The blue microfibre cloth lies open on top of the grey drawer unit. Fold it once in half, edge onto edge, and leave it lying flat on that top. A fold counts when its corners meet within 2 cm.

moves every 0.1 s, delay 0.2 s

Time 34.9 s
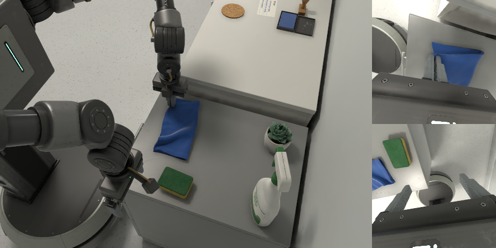C555 R464680322500600500467500406110e419571295 L485720422500600500596500471003e478620474

L502488503500500500505e498488504
L503487505
L503491507
L503498509
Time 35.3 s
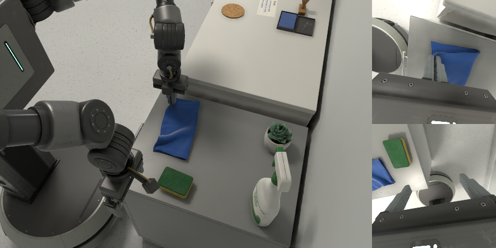C555 R464680322500600500467500406110e420571295 L486716423500600500596500471004e478618475

L502506510
L502511508
L501510504
L500505501
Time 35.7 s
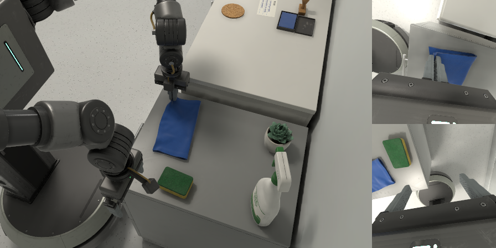C555 R464680322500600500467500406110e420571295 L487716426500600500596500471004e476617478

hold
hold
L500500500500500500528
hold
hold
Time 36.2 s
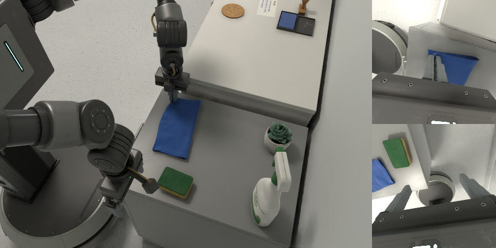C555 R464680322500600500467500406110e420571295 L487718427500600500596500471004e476619478

hold
hold
hold
L500492499
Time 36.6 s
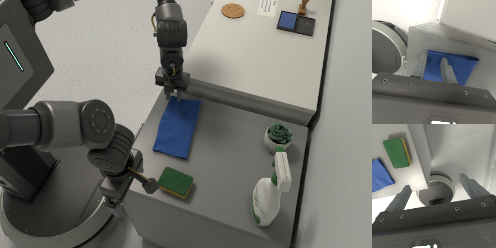C555 R464680322500600500467500406110e420571295 L487718427500600500596500471032e476619478

L499479498500500499500
L499465495499500495500
L498456490499500491500
L498455486498500487500
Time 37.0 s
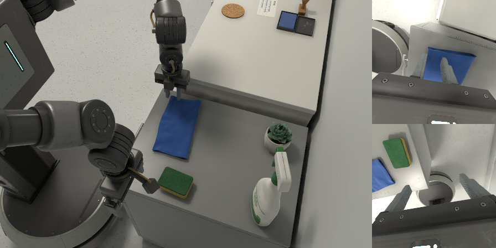C555 R464680322500600500467500406110e420571295 L487713426501600500596499471032e476616479

L497459481497500484500e497470491
L496466480497500483500
L495471479497500482500
L496479483498500486500e502477474
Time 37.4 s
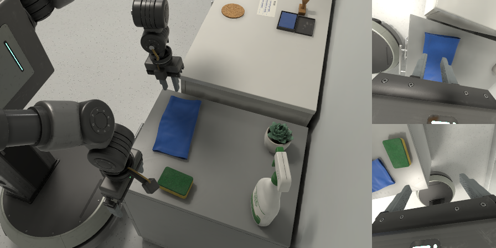C555 R464680322500600500467500406110e420571295 L486696420521598496594479472032e474605479

L498490491499500492500e501485483
Le500493493
hold
hold
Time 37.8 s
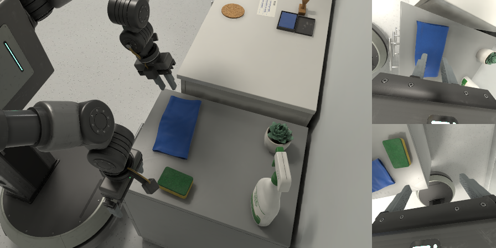C555 R464680322500600500467500406110e420571295 L485688414537593494589463472032e475596470

hold
hold
hold
hold
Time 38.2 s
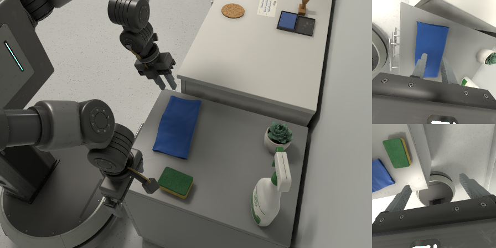C555 R464680322500600500467500406110e420571295 L485689415537593494589463472032e475596469

hold
hold
hold
hold
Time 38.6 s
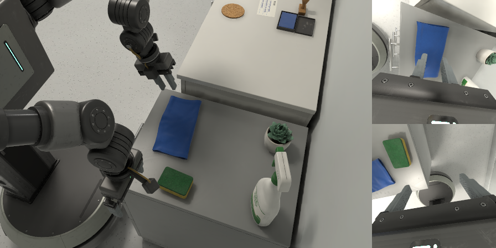C555 R464680322500600500467500406110e420571295 L485689415537593494589463472032e475596469

hold
hold
hold
